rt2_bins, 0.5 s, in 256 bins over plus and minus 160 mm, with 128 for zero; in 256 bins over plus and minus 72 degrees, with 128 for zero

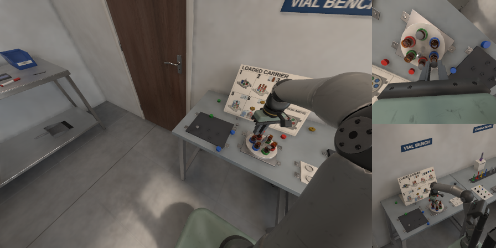R 511 85 100, 0 0 -100, -60 80 0, 17. Base. Camera 2 191 557, 60 35 -72, 50 -86 0

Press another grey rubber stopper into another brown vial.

0 128 128 114 128 128 128 232 128 128 128
